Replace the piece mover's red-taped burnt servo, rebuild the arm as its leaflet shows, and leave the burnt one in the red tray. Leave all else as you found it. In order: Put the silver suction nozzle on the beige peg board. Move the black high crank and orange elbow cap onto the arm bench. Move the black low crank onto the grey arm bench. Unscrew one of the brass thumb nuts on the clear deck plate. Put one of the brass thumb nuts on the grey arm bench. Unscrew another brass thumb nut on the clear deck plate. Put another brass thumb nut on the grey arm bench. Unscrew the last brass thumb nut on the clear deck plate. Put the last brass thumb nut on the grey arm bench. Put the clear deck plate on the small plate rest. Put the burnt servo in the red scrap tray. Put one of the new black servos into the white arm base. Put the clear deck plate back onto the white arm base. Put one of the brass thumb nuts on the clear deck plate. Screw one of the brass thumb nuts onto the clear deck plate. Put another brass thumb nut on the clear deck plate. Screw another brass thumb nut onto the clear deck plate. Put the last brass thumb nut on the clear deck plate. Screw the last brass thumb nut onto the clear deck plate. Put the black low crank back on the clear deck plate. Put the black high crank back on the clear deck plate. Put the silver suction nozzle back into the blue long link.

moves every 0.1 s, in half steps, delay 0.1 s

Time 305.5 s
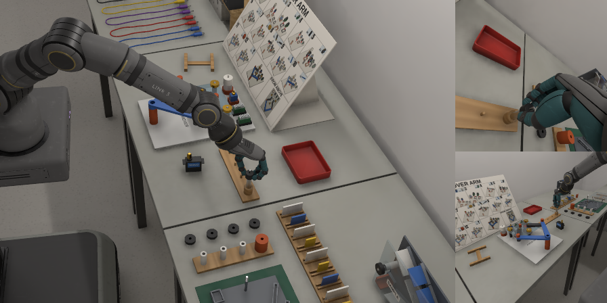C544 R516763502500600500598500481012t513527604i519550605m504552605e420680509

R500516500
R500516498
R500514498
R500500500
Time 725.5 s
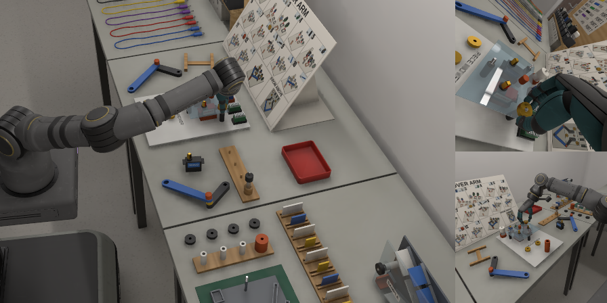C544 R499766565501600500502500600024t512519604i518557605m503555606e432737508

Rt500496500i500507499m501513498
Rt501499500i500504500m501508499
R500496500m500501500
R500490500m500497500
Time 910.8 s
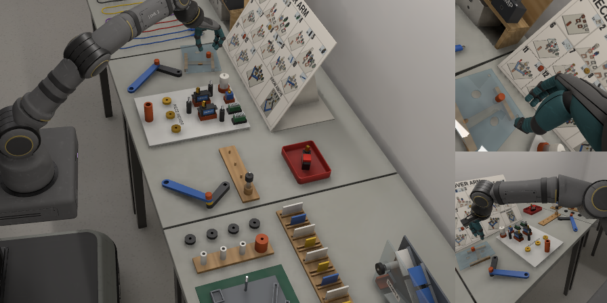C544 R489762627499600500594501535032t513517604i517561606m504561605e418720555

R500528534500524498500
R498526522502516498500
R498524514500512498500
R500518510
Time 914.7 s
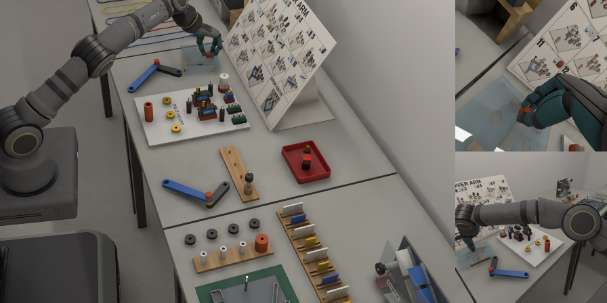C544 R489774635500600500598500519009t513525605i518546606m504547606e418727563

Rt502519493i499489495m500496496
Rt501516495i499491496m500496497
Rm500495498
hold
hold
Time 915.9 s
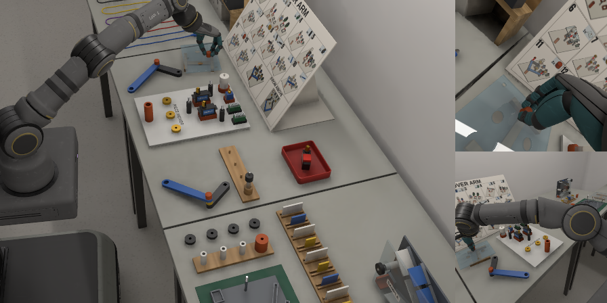C544 R489772635500600500598500519007t513528604i517546605m503548605e418727564

R500472498
R500474498t501516494i500489496m501493497
R500480498t501518494
Rt501520492i499487494m501492496
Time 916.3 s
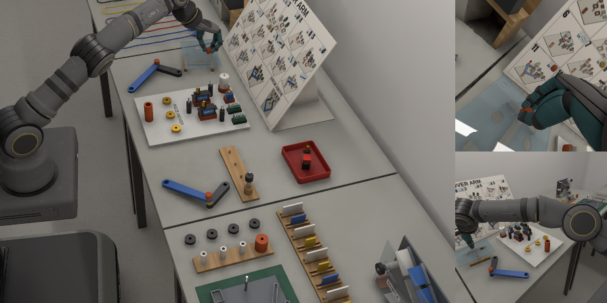C544 R489769635500600500598500519007t513528604i517546605m503548605e418727564

hold
Ri499488495
hold
hold
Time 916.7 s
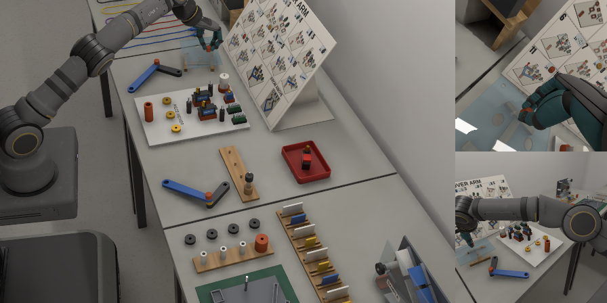C544 R489768636500600500598500519006t512528604i516545605m504548605e417727564

R502486496
R500472492t503519493i498491496m500491496
R500460492
R498456490
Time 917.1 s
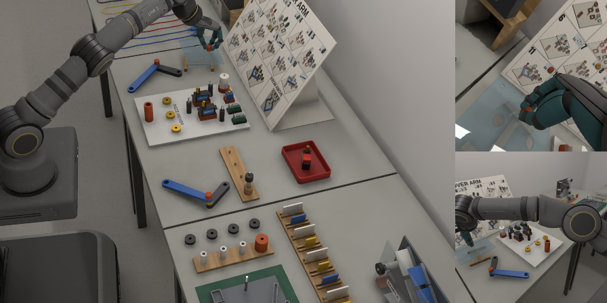C544 R489767635500600500598500519005t512529604i519543605m504549605e417727564

R498456490
R500456486
R502462472
R502470454500498500500e504456448
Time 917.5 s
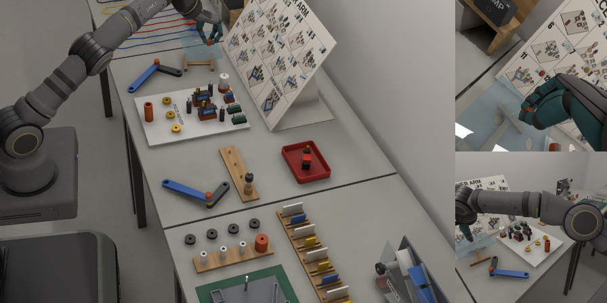C544 R489760634500600500598500519005t512529604i517543605m503549605e417726564

R502476438
R500478430500496500500
R500480428500496500500
R500482426500496502500
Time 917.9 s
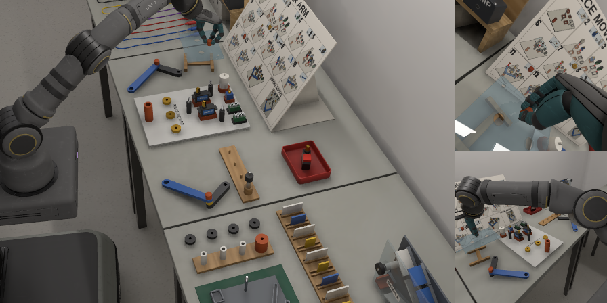C544 R489756627500600500598500520005t512529604i517543605m503549605e417719556

R502486420500496502500
R506492416500496502500
R508496410500494500500
R508498408
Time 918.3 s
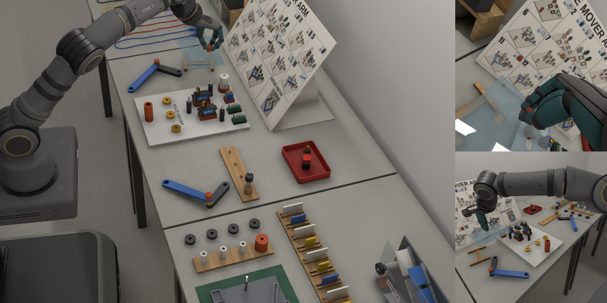C544 R489754615500600500598500522005t512529604i517543605m503549605e415711545

R508498408500494500500t504519492m500490495
R508498408
R508500408500496502500
R508500410500496502500
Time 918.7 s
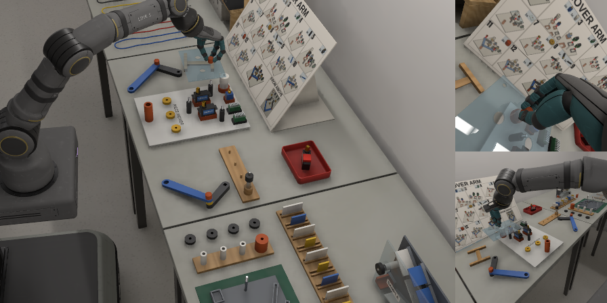C544 R490754600501600500597499525004t513529604i517544605m502548605e409704534

R506502416
R506504424500496500500e476486460
R504506430
R504508436
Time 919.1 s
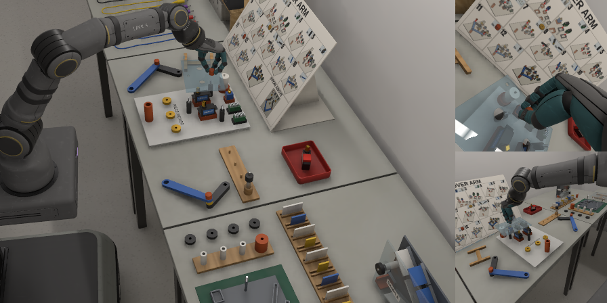C544 R491755587500600501596500527003t514530603i517544605m502548605e405701528

R504512450t501518493i499490495m502489495
R502518468
R504520480
R502522488
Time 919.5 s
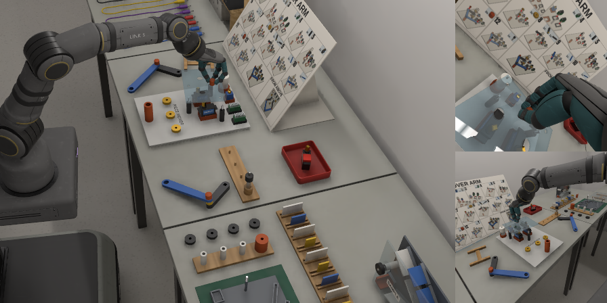C544 R492756580500600501596499528004t514530604i517544605m502548605e403701526

R502516492
hold
Rt500519492i500490496
hold
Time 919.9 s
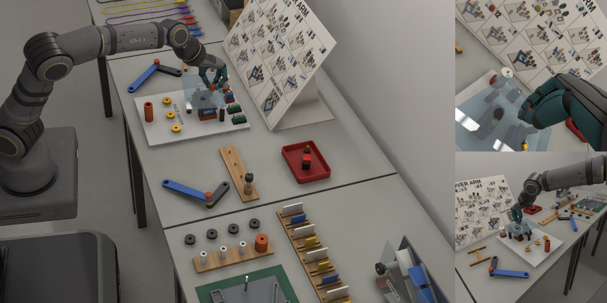C544 R492759579500600500596500528004t514529604i516543604m502548605e403701525

hold
R500498498500494500500
R500498500500486500500
R498500498500478500500
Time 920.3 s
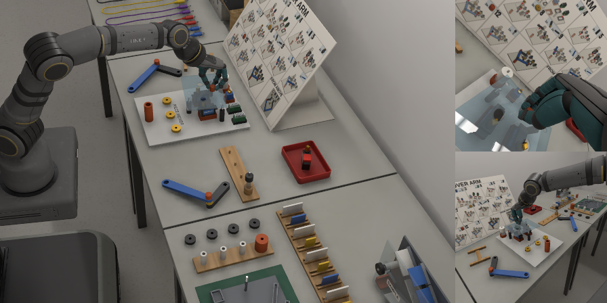C544 R492759579500600500596500528004t514529604i517543605m502548605e403701525

R498500498500472500500t499519493i500491496
R498502498500474500500
R498504498
R498506498
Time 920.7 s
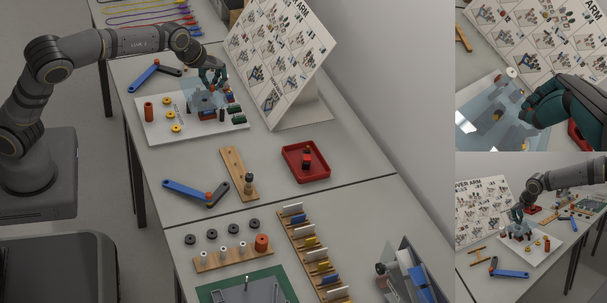C544 R492759578500600500591500541004t513529604i517543605m502548605e404701522

R498506498
R498506498
hold
hold
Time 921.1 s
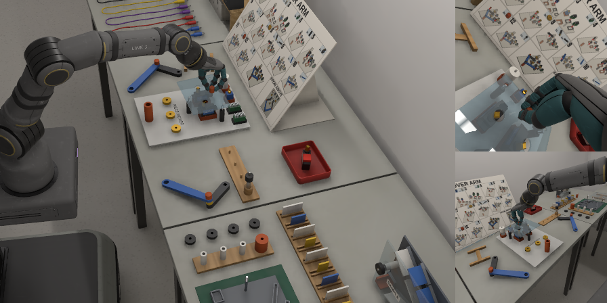C544 R491760578500600500590500543004t513530604i517543605m502548606e404701522

hold
hold
R502500500500504500500
R500500500500510500500
R500500502500512500500
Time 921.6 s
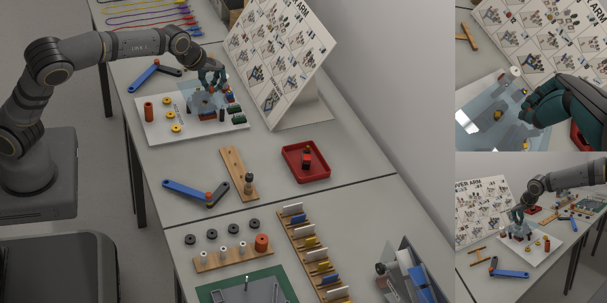C544 R491761578500600500590500543004t513530604i517543605m502548606e404701522

R500502500
R502504500t499519492i500492497m502488494
hold
R502506500
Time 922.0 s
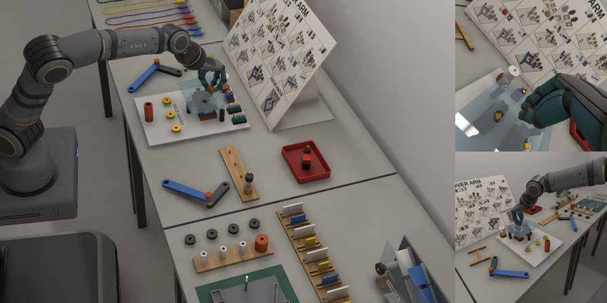C544 R491761579501600500592500538004t513530604i517543605m503548606e403701523

R500508500
R500500500
hold
hold
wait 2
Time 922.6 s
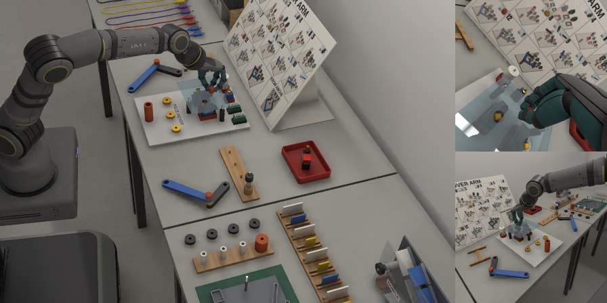C544 R491761579501600500592500538003t513529604i518542604m504549606e403701523

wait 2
R500500498500502500500
R502500498500504502500i499495497
R502500500500506500500
R502500500500506500500
R500500500500506500500
R500502498500506500500
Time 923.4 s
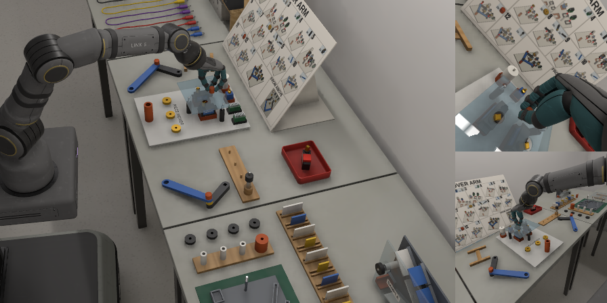C544 R492761579500600500593500536004t513530604i518542604m504549606e403701524

hold
R500500498500506500500
hold
hold
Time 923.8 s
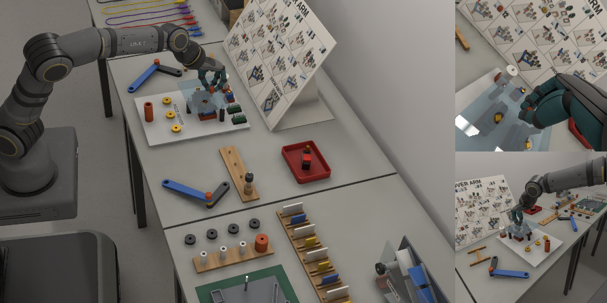C544 R491761579501600500594500533003t513530604i518542604m504549606e403701525

hold
R502502500i499495498m500487493
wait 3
R500498498
R500496498
hold
Rt500519492m499486492
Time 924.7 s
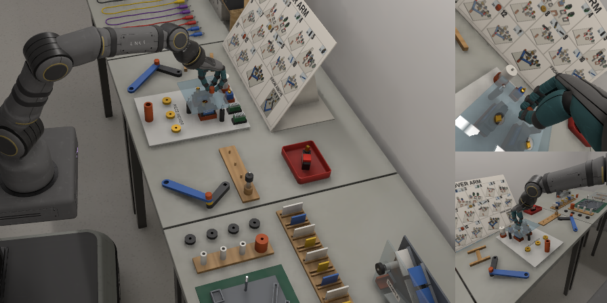C544 R491761579500600500595500532004t513530604i518542604m505550606e403701525

R502496500
hold
hold
hold
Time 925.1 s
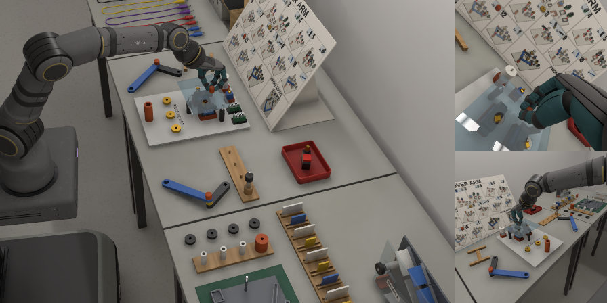C544 R492761579500600500595500532004t513530604i518542604m505550605e403701525

R500500498
hold
R498500496
R498500496
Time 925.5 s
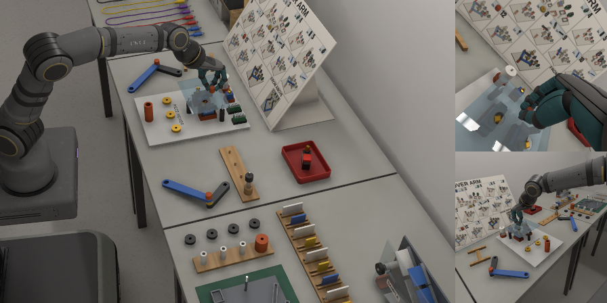C544 R492761579500600500595500532004t513530604i518542604m505550605e403701525

R498502496
Rt501519492m499485492
R500502498
hold
